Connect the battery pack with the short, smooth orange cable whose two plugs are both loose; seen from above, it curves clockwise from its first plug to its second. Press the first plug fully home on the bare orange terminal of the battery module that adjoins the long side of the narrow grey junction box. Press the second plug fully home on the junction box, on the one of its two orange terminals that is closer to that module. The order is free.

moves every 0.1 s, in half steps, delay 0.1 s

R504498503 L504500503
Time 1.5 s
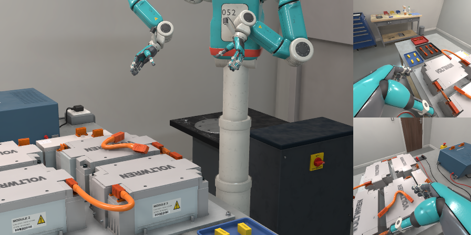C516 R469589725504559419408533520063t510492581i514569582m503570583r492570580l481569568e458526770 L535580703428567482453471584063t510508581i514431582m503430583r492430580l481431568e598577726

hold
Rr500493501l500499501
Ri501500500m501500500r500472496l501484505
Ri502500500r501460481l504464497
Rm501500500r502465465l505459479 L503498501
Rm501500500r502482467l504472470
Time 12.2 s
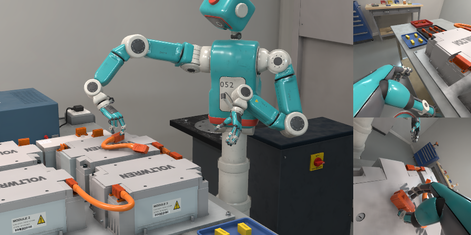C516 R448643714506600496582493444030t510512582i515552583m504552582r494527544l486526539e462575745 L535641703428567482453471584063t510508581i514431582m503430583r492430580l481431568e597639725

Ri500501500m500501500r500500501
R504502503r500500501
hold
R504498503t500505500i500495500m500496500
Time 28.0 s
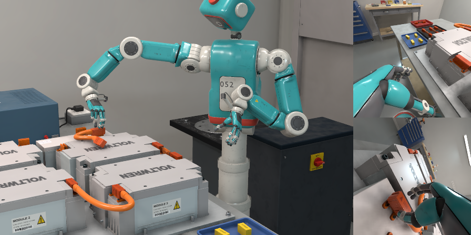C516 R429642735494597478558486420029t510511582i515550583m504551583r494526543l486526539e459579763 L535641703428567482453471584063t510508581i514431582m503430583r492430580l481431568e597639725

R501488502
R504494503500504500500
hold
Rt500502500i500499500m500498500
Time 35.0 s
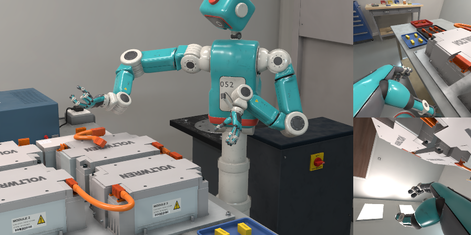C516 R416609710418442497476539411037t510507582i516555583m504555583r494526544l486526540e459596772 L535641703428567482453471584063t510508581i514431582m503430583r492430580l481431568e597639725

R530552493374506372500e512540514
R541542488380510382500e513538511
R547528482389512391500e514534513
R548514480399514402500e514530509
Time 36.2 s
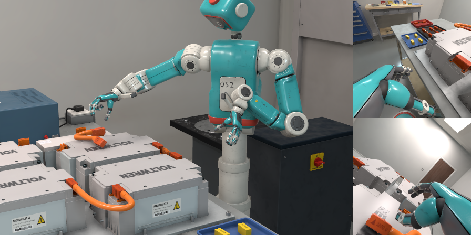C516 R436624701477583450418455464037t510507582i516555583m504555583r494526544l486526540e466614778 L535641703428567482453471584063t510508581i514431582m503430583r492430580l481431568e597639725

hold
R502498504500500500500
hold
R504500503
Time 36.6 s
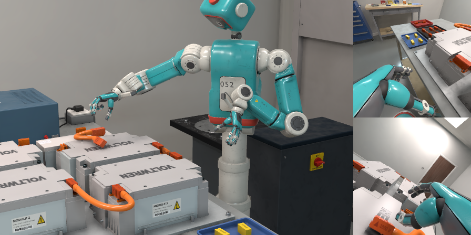C516 R436624701478583449417456465037t510507582i516555583m504555583r494526544l486526540e466614778 L535641703428567482453471584063t510508581i514431582m503430583r492430580l481431568e597639725

R505512506
R507526510
R508542516
R508550516
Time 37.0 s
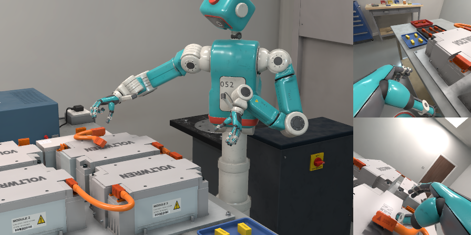C516 R437628702478583449417456465037t510507582i516555583m504555583r494526544l486526540e467615779 L535641703428567482453471584063t510508581i514431582m503430583r492430580l481431568e597639725

R509544513
R506532508
R505520504
R503512501
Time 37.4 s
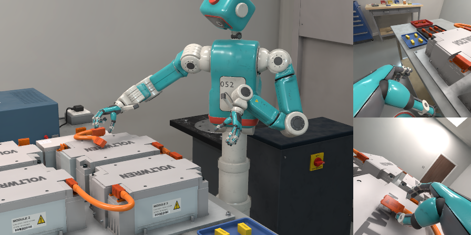C516 R438637704478583449417456464037t510507582i516555583m504555583r494526544l486526540e472620781 L535641703428567482453471584063t510508581i514431582m503430583r492430580l481431568e597639725

hold
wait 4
R501498502
hold
hold
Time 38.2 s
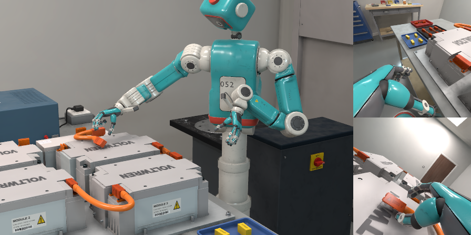C516 R437638704478583449417456465037t510507582i516555583m504555583r494526544l486526540e472621781 L535641703428567482453471584063t510508581i514431582m503430583r492430580l481431568e597639725

Rt500501500i500499500m500499500
R502502499
R499508494500502500500t500502500
R496518488500504500500t500509499i500496500m500496499r500500499l500500499
R494522488t500501500i500499500m500499500
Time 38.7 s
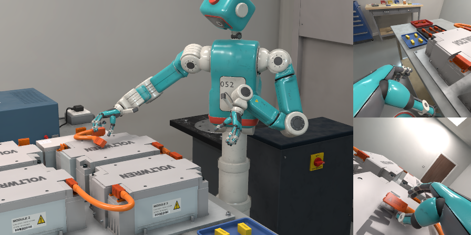C516 R437639703477583449417456465035t510509582i516554583m504554583r494526544l486526540e472622780 L535641703428567482453471584063t510508581i514431582m503430583r492430580l481431568e597639725

R495522487t500509499i499495500m500494499e500508482
R496518488t500497500i500499500m500500501e498506483
R498512492i500500499m500501500e500506487
R500508496i500502500m500502500e502504490
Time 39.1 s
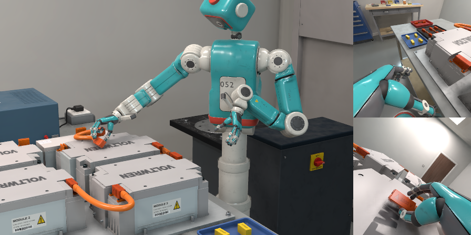C516 R435644700477583450417456466026t510514582i515550583m504550583r494526543l486526539e472624777 L535641703428567482453471584063t510508581i514431582m503430583r492430580l481431568e597639725

Ri500501500e501502493
hold
hold
Rt500505500i500495500m500495500
hold
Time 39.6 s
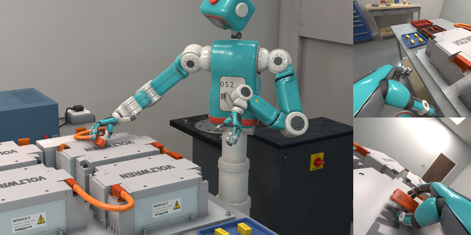C516 R435645700477583450417456466031t510510582i515551583m504551583r494526543l486526539e473624776 L535641703428567482453471584063t510508581i514431582m503430583r492430580l481431568e597639725

Ri500495500m500495500
Rt500504500i500495500m500495500
Rt500504500
Rt500507499i500496499m500496499
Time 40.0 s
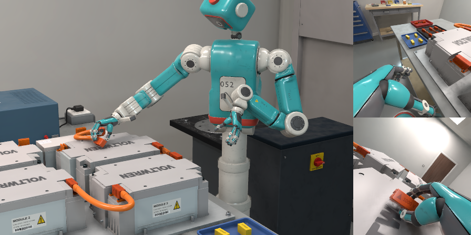C516 R435645700477583450417456466021t510515582i516546583m504546583r494526543l486526539e473624776 L535641703428567482453471584063t510508581i514431582m503430583r492430580l481431568e597639725

Rt503525490i498488496m499488495r500500499l501500499
Rt506537477i497481491m499481489r500500498l501500498
Rt507537474i497480490m499479488
Rt507537472i496479489m499478486r500500498
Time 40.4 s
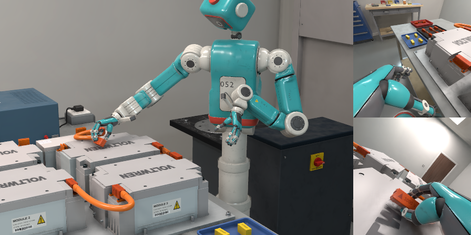C516 R435645700477583450417456466015t509519581i517543582m504545583r494526542l486526538e473624776 L535641703428567482453471584063t510508581i514431582m503430583r492430580l481431568e597639725

Ri493481490r500500498l500500498
Rt506532480i495484493m499481490
Rt506528484i497485494m499484492r500500498
Rl500500498
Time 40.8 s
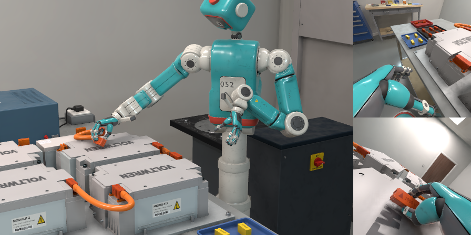C516 R435645700477583450417456466014t508520581i515543582m505545582r494526540l486526536e473624776 L535641703428567482453471584063t510508581i514431582m503430583r492430580l481431568e597639725

R502500504500502500500t508532480i500482492m498483491r500500498
Rt508534477i498482491m497482490r500501499l500501499
hold
Ri495483492m495482490
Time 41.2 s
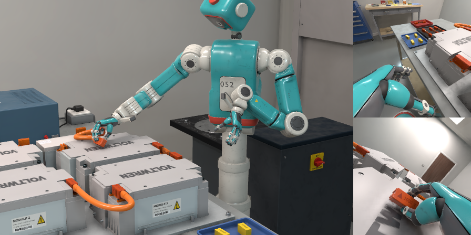C516 R435645700476583450417456467014t509519581i518542582m508544582r494526538l486526534e473625776 L535641703428567482453471584063t510508581i514431582m503430583r492430580l481431568e597639725

R502498504t509535475i499481491m499480489r499501499
R497496504500502500500t510537471i499479489m499478487
R495494498500506500500l500501499
R486492494500512500500i497479489r500501499
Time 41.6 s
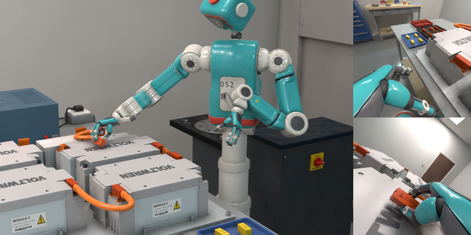C516 R435645700476583450417456467014t510519581i516543582m505544582r493528537l486527534e473625776 L535641703428567482453471584063t510508581i514431582m503430583r492430580l481431568e597639725

R477492490500520500500
R471494488500524500500
R469496489500526500500
R473498492500522500500
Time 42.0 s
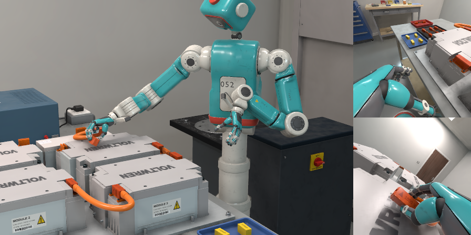C516 R430644697470583453413456477014t512519581i516543582m505543582r493528537l486528533e473626770 L535641703428567482453471584063t510508581i514431582m503430583r492430580l481431568e597639725

R478498493500518500500m498480488
R487498498500512500500
R496496500
hold
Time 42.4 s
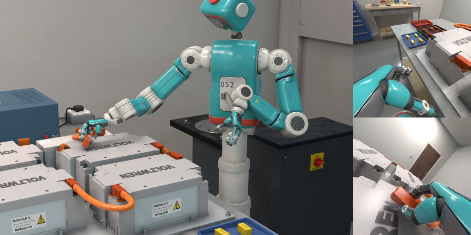C516 R425644696464583458411456489014t513519581i516543582m505543582r493528537l486528533e473627763 L535641703428567482453471584063t510508581i514431582m503430583r492430580l481431568e597639725

hold
hold
R500500504498496496500t504537471m499481489
R499500507496494493500
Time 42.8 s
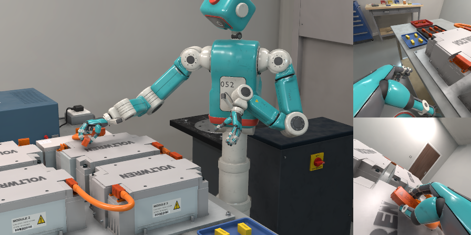C516 R425644696464583458411456489014t513519581i516543582m504543582r493528537l486528533e473627763 L535641703428567482453471584063t510508581i514431582m503430583r492430580l481431568e597639725

R496498509494490489500
R493498513493486486500
R492500515492484484500
R493500517493482481500
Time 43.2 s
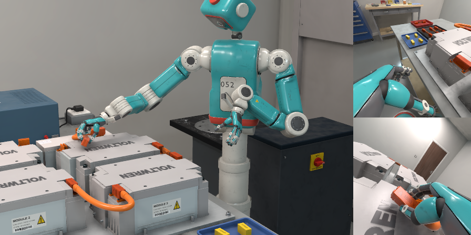C516 R424644697475584451409463483014t513519581i515543582m503542582r493528537l486528533e472625766 L535641702428567482453471584063t510508581i514431582m503430583r492430580l481431568e597639725

R490500516493482481500e475466522
R489500517495482482500
R489500517498482483500t503536471m500483490
R487500518499482485500
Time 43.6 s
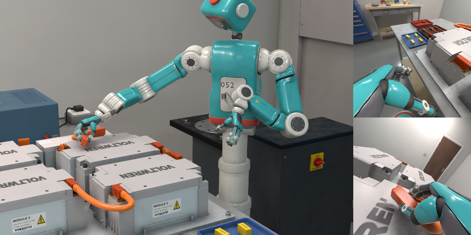C516 R423644698492584446408473472013t514519581i516543582m503541581r493528537l486528533e467619771 L535641702428567482453471584063t510508581i514431582m503430583r492430580l481431568e597639725

R485502519501480484500
R486502521501482484500t499536472m499484492
R488500520500486487500
R490500519500490491500
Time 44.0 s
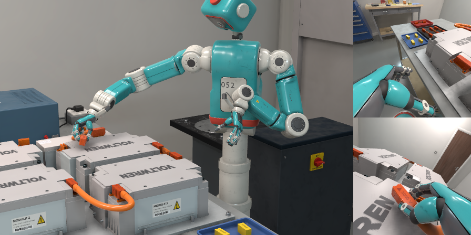C516 R421644699508583445410482460013t517520581i517544582m505541581r493528537l486528533e463610772 L535641702427567482453471583063t510508581i514431582m503430583r492430580l481431568e597639725

R491500518500494496500
Rt500536471m498483489
hold
hold
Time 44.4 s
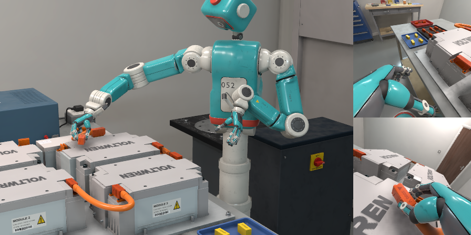C516 R421644700512583445411484457012t520521580i516545582m505541581r493528537l486528533e461606772 L535641702427567482453471584063t510508581i514431582m503430583r492430580l481431568e597639725

Rt496534473i496476488m499484490
R500500513
hold
hold
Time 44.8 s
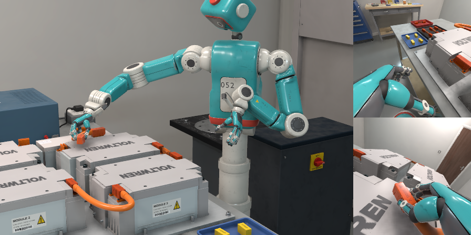C516 R420644700512583445411484457011t522522580i516546583m503540580r493528537l486528533e461606772 L535641702427567482453471584063t510508581i514431582m503430583r492430580l481431568e597639725

R504502512503504501500
R506502511502508504500
R509502509502514508500
R511502508504518512500
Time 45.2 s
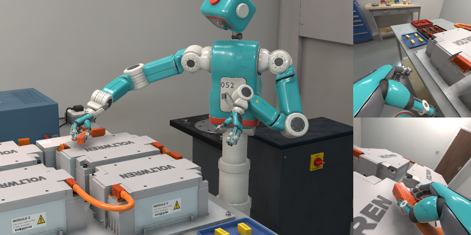C516 R421644700508583445410482460011t521522580i516545583m503540580r493528537l486528533e461607772 L535641702427567482453471584063t510508581i514431582m503430583r492430580l481431568e597639725

R510500506505520513500
R508498503503522514500t495534474
R510500502503522514500
R509500500503520514500
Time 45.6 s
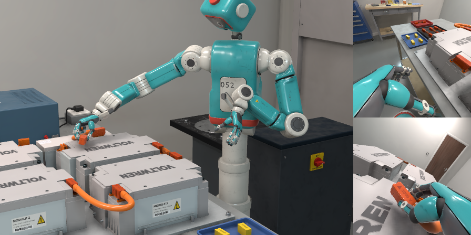C516 R422644699491585447408473472012t519521580i515545582m503541581r493528537l486528533e465615772 L535641703428567482453471584063t510508581i514431582m503430583r492430580l481431568e597639725

R507500501501516511500
R505498502502512508500
R504498503502508504500e502504490
Rt499535473i498479490m500481489
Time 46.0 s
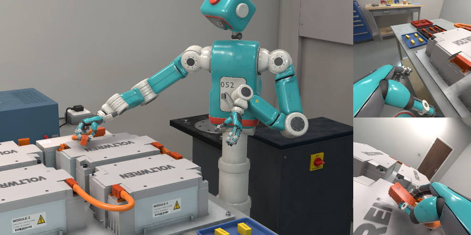C516 R423644699480584450408467481012t517521581i515543582m503542581r493528537l486528533e468621770 L535641703428567482453471584063t510508581i514431582m503430583r492430580l481431568e597639725

hold
hold
hold
hold
hold
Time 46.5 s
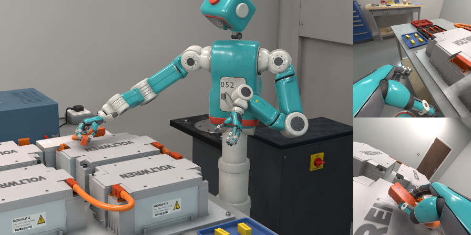C516 R423644698479584451407467482012t517521581i515543582m503542582r493528537l486528533e468621769 L535641703428567482453471584063t510508581i514431582m503430583r492430580l481431568e597639725

hold
hold
hold
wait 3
R504500503500500504500
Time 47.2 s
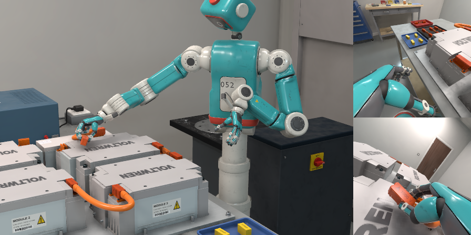C516 R423644698479584451407467482012t516521581i515543582m503542582r493528537l486528533e468621769 L535641703428567482453471584063t510508581i514431582m503430583r492430580l481431568e597639725

R506500499500502509500
R510502497499502516500
R512504494499502521500
R514506493500502522500
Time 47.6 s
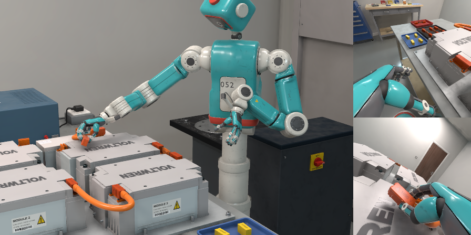C516 R424644698472582451411459483012t515521581i515543582m503542582r493528537l486528533e470623769 L535641703428567482453471584063t510508581i514431582m503430583r492430580l481431568e597639725

R513506491502504521500
R511504492501502520500t503535472m500480487
R510502493500502513500t502530481i499484493m500484491
Rt501512496i500494499m500494498
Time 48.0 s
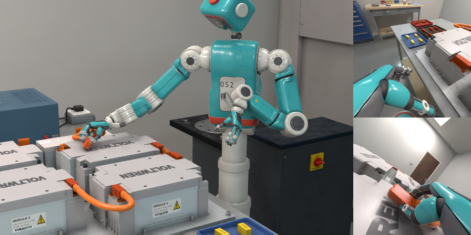C516 R426645697459578452417447484012t513520581i515543582m503543582r493528537l486528533e474628767 L535641703428567482453471584063t510508581i514431582m503430583r492430580l481431568e597639725

R504496495t500499500i499501500m500501500
R504490495t500498499i498504500m500504500
R504486498t501502499i499502500m500501500
R502482499t503501499i500503500m500503500
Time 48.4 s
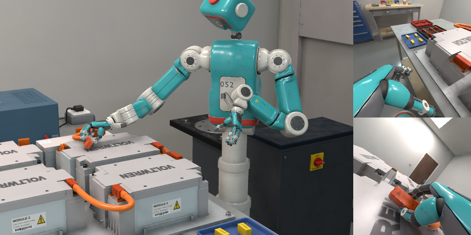C516 R426644696458577452418445484019t512516581i515545582m503544582r493528537l486528533e474628766 L535641703428567482453471584063t510508581i514431582m503430583r492430580l481431568e597639725

R501476502501498502500t501492501i500509501m500508501r500500501l500500501
R502466504504496503500t498487501i500510501m500511501r500499504l500499503
R503460505508494503500t497490501i501506501m501507501r500499503
R504466503516488505500t496491500i501505500m501506500r500499505l501498504
